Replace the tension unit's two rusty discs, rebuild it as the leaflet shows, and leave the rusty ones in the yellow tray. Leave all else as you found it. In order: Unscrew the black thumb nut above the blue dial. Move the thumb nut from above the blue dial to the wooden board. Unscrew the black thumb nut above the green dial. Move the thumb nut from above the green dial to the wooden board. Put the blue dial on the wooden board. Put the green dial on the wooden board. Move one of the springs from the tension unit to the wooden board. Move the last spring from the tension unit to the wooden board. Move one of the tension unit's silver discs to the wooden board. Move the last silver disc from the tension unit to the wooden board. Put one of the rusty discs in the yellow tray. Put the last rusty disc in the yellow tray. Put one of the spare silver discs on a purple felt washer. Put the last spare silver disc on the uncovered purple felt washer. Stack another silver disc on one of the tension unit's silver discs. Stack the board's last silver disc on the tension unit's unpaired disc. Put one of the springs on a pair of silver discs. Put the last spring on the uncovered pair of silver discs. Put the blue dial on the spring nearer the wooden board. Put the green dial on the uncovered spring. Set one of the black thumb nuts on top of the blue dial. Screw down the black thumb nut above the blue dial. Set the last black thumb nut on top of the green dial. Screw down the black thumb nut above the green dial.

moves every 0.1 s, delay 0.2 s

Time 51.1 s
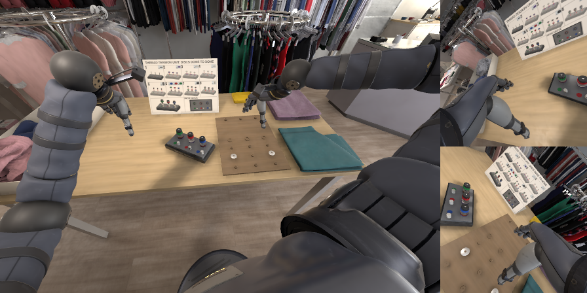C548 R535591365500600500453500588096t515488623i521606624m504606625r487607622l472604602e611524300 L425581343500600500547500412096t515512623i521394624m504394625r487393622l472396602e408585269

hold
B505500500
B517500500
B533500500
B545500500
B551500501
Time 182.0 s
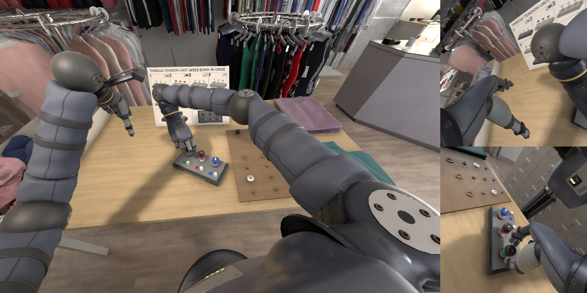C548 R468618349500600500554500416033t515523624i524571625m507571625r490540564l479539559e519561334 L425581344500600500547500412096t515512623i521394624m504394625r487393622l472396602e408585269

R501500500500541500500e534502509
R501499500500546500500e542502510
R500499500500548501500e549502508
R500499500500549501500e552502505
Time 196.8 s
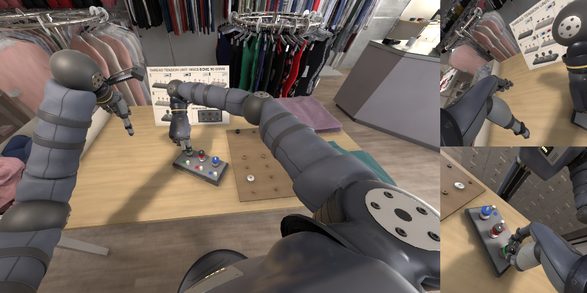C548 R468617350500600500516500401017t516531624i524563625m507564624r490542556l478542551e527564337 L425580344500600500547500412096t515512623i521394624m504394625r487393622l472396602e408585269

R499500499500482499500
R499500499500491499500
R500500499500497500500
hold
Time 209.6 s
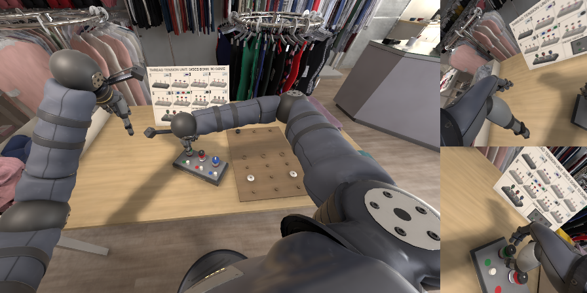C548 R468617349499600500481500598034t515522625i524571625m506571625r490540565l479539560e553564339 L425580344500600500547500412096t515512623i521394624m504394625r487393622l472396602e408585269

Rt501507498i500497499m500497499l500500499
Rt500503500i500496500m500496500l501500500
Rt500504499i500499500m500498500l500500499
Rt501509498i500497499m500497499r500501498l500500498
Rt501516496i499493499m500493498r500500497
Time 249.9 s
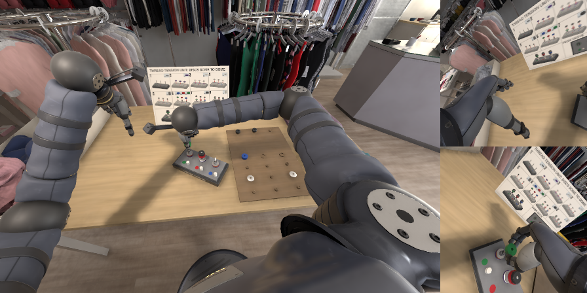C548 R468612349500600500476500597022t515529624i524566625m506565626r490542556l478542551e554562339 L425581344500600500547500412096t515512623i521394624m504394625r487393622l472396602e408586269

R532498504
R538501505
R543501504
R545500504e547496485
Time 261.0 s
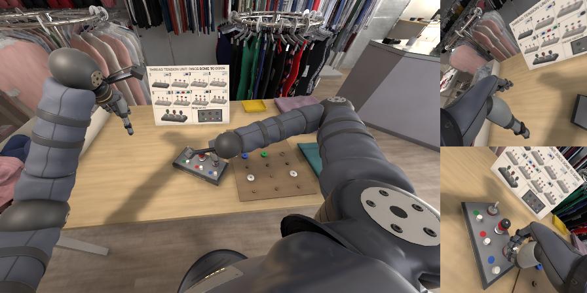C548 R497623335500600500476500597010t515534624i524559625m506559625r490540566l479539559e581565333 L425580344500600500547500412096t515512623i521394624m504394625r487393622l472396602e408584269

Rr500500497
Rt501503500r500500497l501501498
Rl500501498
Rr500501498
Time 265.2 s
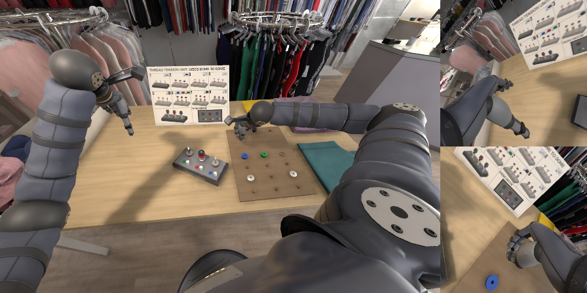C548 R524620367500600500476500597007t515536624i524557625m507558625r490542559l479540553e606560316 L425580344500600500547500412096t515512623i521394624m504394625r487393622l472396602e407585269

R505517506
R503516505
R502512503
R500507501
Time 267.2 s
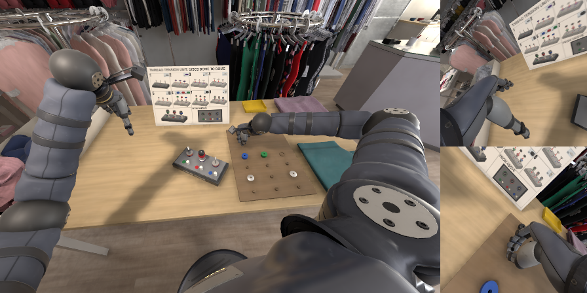C548 R528633371500600500476500597007t516535624i524557625m506557624r490541560l479540555e606564316 L425580344500600500547500412096t515512623i521394624m504394625r487393622l472396602e408585269

Rt500498500i500502500m500502500
Rt500497500i500504500m500504500
hold
Rr500500502l501500502
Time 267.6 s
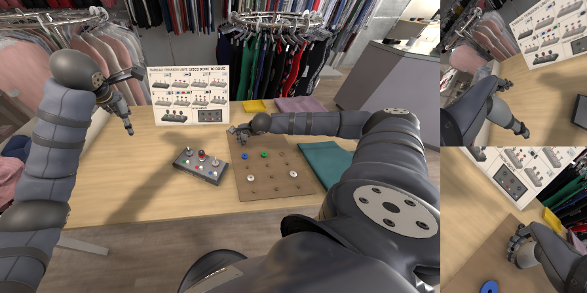C548 R528633371500600500476500597010t515534624i524559626m506559625r490541560l478540554e606564316 L425580344500600500547500412096t515512623i521394624m504394625r487393622l472396602e407585269

Rt500499500i500501500m500501500l501499504
Rt500496500i500504500m500504500l501499504
Rt500494500i500506500m500506500r500500502
Rl500500502
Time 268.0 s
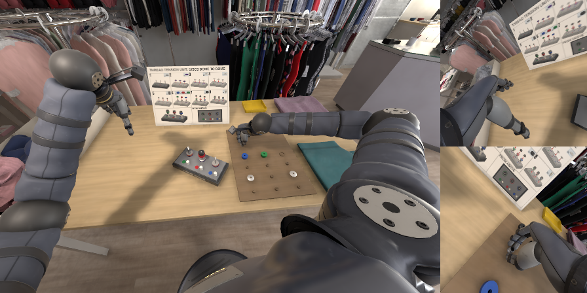C548 R528633371500600500476500597015t515532624i524562626m506562625r490541561l479539557e606564316 L425580344500600500547500412096t515512623i521394624m504394625r487393622l472396602e408585269

Rr499500502
Rr499500502
Rr500500502
Rm500501500
Rr500499501
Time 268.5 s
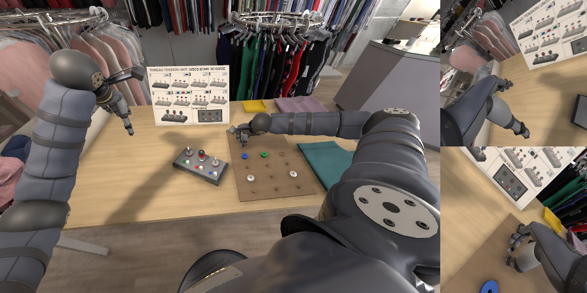C548 R528633371500600500476500597026t515526624i524568626m506567625r490541565l478539559e606564316 L425580344500600500547500412096t515512623i521394624m504394625r487393622l472396602e408585269

Rr500499501
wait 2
R499497500
R499494500
R499490500e501494500
R500486500
R500481499
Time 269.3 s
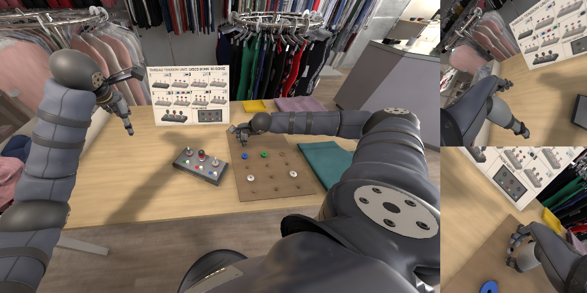C548 R528632371500600500476500597027t515526624i524568626m506568625r490540566l479539559e606563316 L425580344500600500547500412096t515512623i521394624m504394625r487393622l472396602e407585269

R499476498
R494472497
R487472495
R475479491
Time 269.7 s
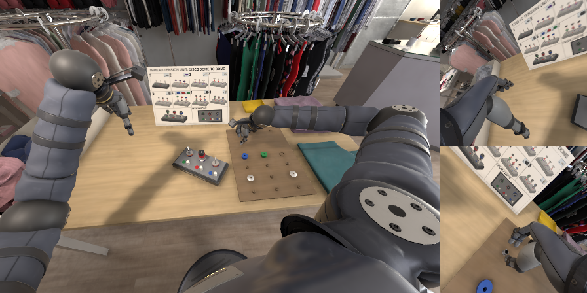C548 R527624371500600500476500597027t515526624i524568626m506568625r490540566l479539559e607561315 L425580344500600500547500412096t515512623i521394624m504394625r487393622l472396602e407585269

R465488488
R461493486e472498523
R460494486
R460494485
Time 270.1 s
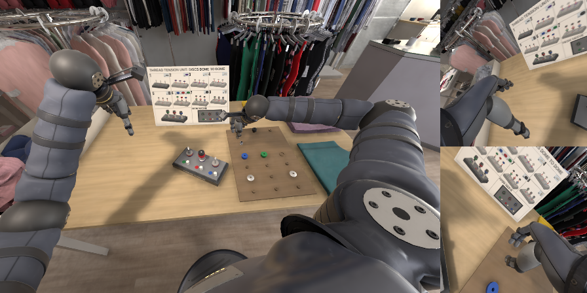C548 R517615367500600500476500597027t515526624i524568626m506568625r490540566l479539559e601560321 L425580344500600500547500412096t515512623i521394624m504394625r487393622l472396602e407585269

R460494484
R460494484
R460495484e461497518
R460495485
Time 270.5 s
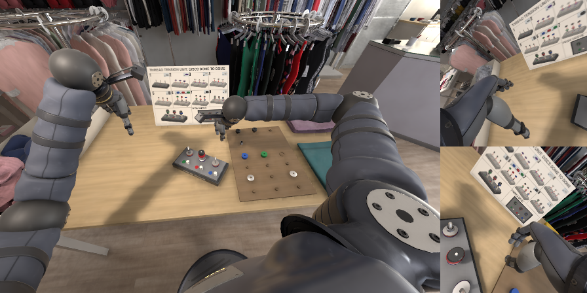C548 R500612361500600500476500597027t515526624i524568626m506568625r490540566l479539559e587560330 L425580344500600500547500412096t515512623i521394624m504394625r487393622l472396602e407585269

R460494486
R463494488
R468497489
R475500491
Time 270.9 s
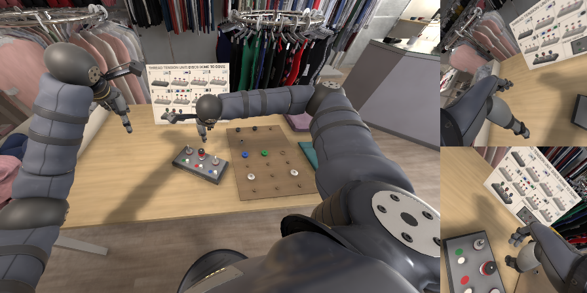C548 R482607354500600500476500597027t515526624i524568626m506568625r490540566l479539559e569557337 L425578344500600500547500412096t515512623i521394624m504394625r487393622l472396602e408583270

R481504493t500498500i500502500m500501500
R487509495
R492513496t500497500i500503500m500503500
R496514498m500502500e496504500
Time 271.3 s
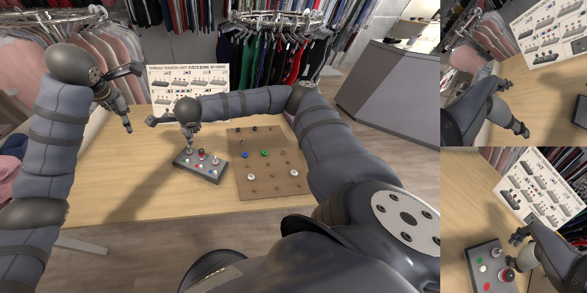C548 R470608350500600500476500597028t515526624i524568626m506568625r490540566l479539559e557557339 L425578344500600500547500412096t515512623i521394624m504394625r487393622l472396602e408583270

R498514499t500498500m500502500
R500511500
R501508500
R500503500
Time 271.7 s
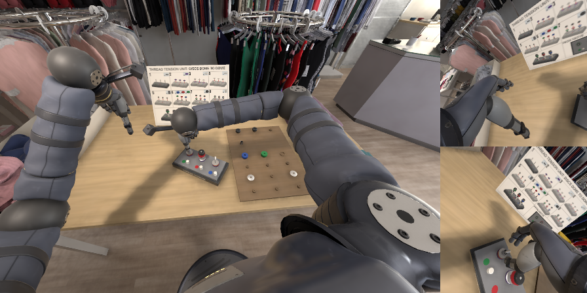C548 R468615349500600500476500597033t515523624i524571626m506571625r490540566l479539559e554561339 L425579344500600500547500412096t515512623i521394624m504394625r487393622l472396602e408584269

hold
hold
hold
R500502500t500503500i499498500m500499500
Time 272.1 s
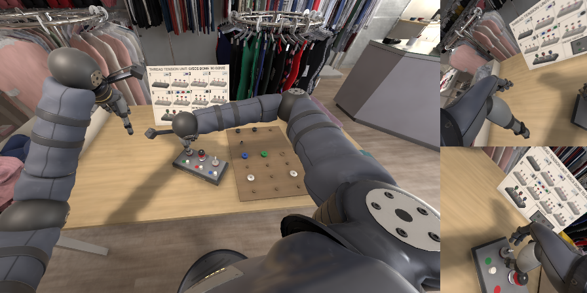C548 R468617349500600500476500597034t515522624i524571626m506572625r490540566l479539559e554563339 L425579344500600500547500412096t515512623i521394624m504394625r487393622l472396602e408584269

R500504501t500506499i499496499m500498499r500500498l500500498
R500506501t500501500i500498500m501500500r500501500l501500500
R500506500t500504500i500497500m500498500r500500499l500500499
R500507499t500501501m500498501r500500501l500500501
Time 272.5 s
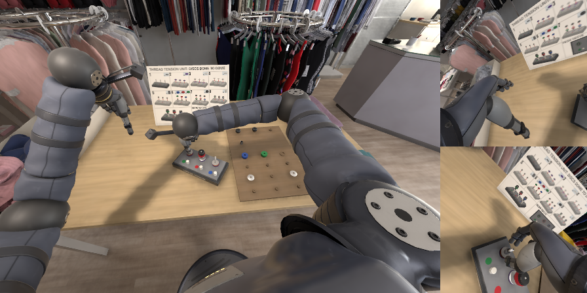C548 R468618349500600500476500597028t515526624i523568625m506570624r490540565l478539558e554563339 L425579344500600500547500412096t515512623i521394624m504394625r487393622l472396602e408584269

R501507500t500501500i500499500m499500500
R501506500t500505499i500497499m500497499r500500499l500500499
R501505500t500501500i500499500m500499500r500500501l500500501
Rt500505499i500498500m500498500r500500499l500500499
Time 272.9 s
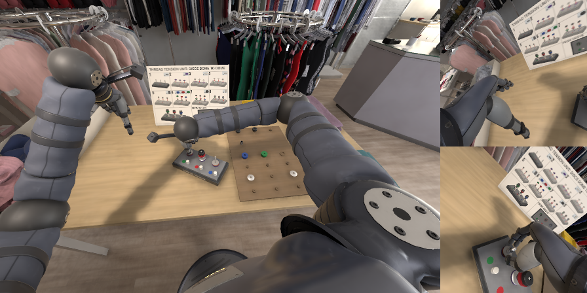C548 R468621349500600500476500597026t515527624i523566625m506569625r490540566l478539559e554565339 L425579344500600500547500412096t515512623i521394624m504394625r487393622l472396602e408584269

Rm500499500r500500497l501501498
Rt500502500i500496500m500496500r500500501l501500501
Ri500497500r500500502
Rt500500501m500496501
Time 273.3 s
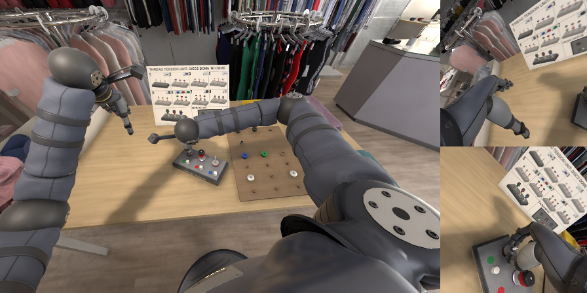C548 R468622349500600500476500597018t515532623i523564625m506567625r490540564l479540558e554565339 L425579344500600500547500412096t515512623i521394624m504394625r487393622l472396602e408584269

Rm501500500
Rt500504499i500497499m500498499r500500498l500500498
Rt499500500i501500500m500498500r499500500l500500499
Rt500503500i500497500m500497500r500500501
Rm500496501r500500501l500500501
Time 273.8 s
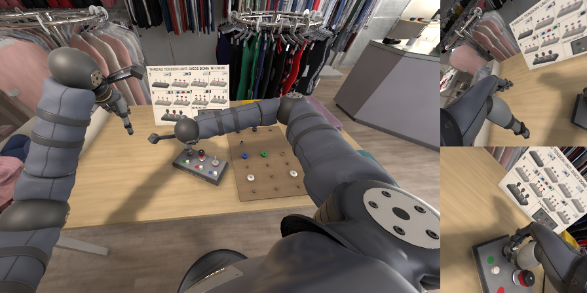C548 R468622349500600500476500597013t515534624i523560625m506563625r490540565l479539559e554565339 L425579344500600500547500412096t515512623i521394624m504394625r487393622l472396602e408584269

Ri499500500m500499500
Rt501505499i500498500m500497499r500500497l500500498
Rt500503499m500499499
Rt500503499r500500497l500500497
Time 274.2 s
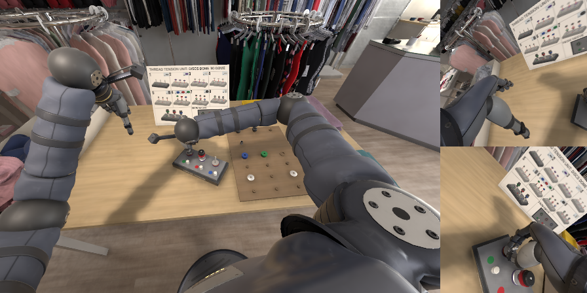C548 R468622349500600500476500597009t515535624i523559625m506560625r490540566l479539559e554565339 L425579344500600500547500412096t515512623i521394624m504394625r487393622l472396602e408584269

Rt500503499m500499499r500501497l500501498
Rm500498500
Rl500501499
Rm500499500
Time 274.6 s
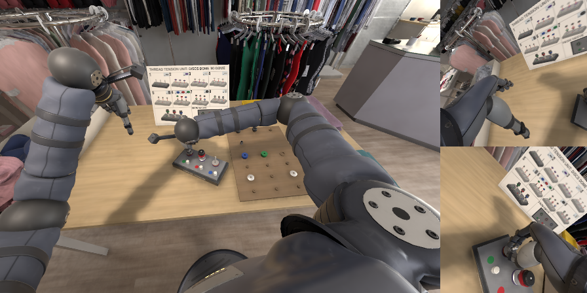C548 R468622349500600500476500597007t515536624i524558625m506559624r490541562l478540556e554565339 L425579344500600500547500412096t515512623i521394624m504394625r487393622l472396602e408584269

Ri499498499
hold
R500498500
R500495500
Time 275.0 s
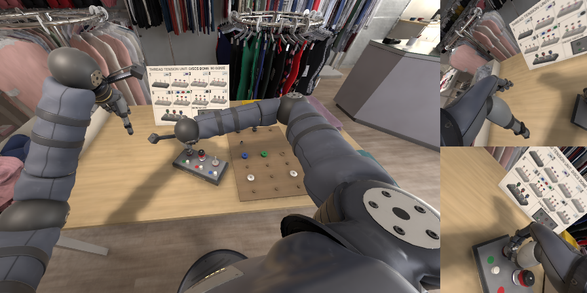C548 R468622349500600500476500597007t515536624i524558625m506558625r490541561l478540555e554565339 L425579344500600500547500412096t515512623i521394624m504394625r487393622l472396602e408584269

R500492499
R500491499
R500491499
R500491500
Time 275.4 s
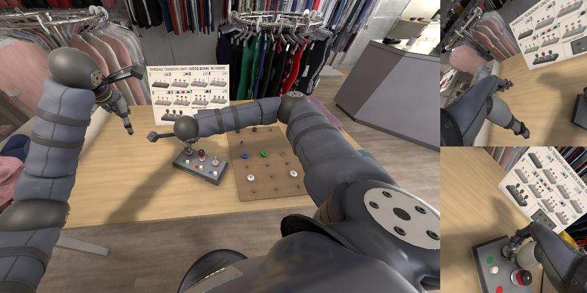C548 R468620349500600500476500597007t515536624i523558625m506558625r490541561l478540555e554565339 L425579344500600500547500412096t515512623i521394624m504394625r487393622l472396602e408584269

R500491500
R500491500e501492501
R500491500
R500491500
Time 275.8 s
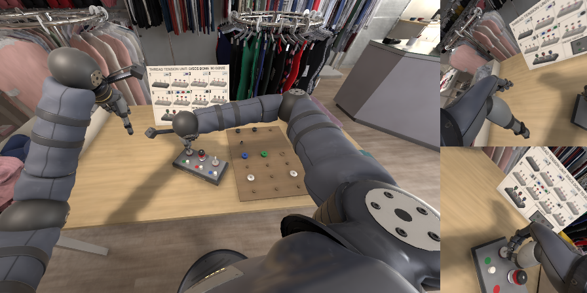C548 R468616349500600500476500597007t515536624i523558625m506558625r490541561l478540555e554563339 L425579344500600500547500412096t515512623i521394624m504394625r487393622l472396602e408584269

R500490500
R501489500
R504488501
R509488502
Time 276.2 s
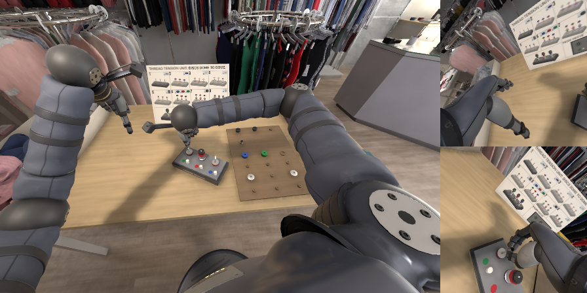C548 R468611349500600500476500597007t515536624i523558625m506558625r490541561l478540555e554559339 L425578344500600500547500412096t515512623i521394624m504394625r487393622l472396602e408583270

R519493504
R529499507
R537502509e538497493
R541502511
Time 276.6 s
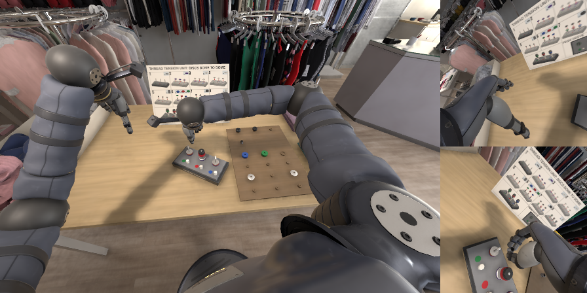C548 R474607350500600500476500597007t515536624i523558625m506558625r490541561l478540555e559557339 L425578344500600500547500412096t515512623i521394624m504394625r487393622l472396602e408583270

R542502511
R542503511
R542502512
R544501513e541497478
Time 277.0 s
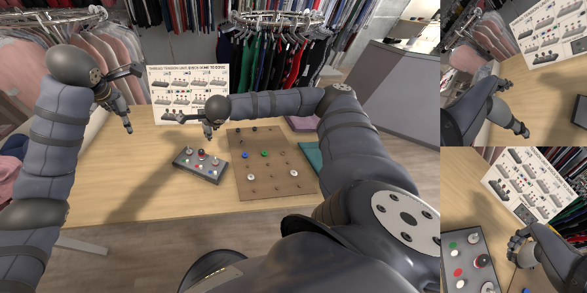C548 R492608355500600500476500597007t515536624i523558625m506558625r490541561l478540555e577557335 L425578344500600500547500412096t515512623i521394624m504394625r487393622l472396602e408583270

R545501514e540496475
R544502514e536498474
R542505513t501504499m500498499r500500499e533499474
R540507513i500497499l501500499
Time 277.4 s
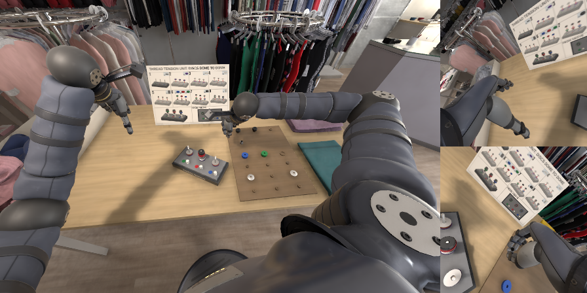C548 R512609361500600500476500597007t515536624i523558625m506558625r490541561l478540555e596557325 L425579344500600500547500412096t515512623i521394624m504394625r487393622l472396602e408584269

R536507511
R532508508t501504499
R526509507r500501499
R521510506
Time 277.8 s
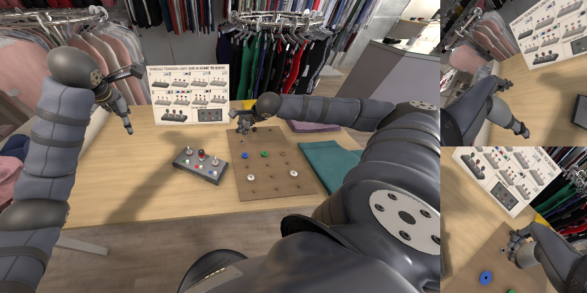C548 R529613366500600500476500597007t515536624i524558625m507558625r490541560l479540554e609557313 L425579344500600500547500412096t515512623i521394624m504394625r487393622l472396602e407584269

R518512506
R517513507
R517514506
R516514505
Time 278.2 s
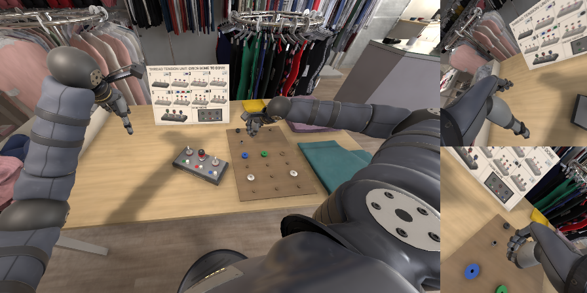C548 R538617369500600500476500597007t515536624i524558625m507558625r490542560l479540554e614558307 L425579344500600500547500412096t515512623i521394624m504394625r487393622l472396602e408584269

R514515504
R514516504
R513515504
R513515503
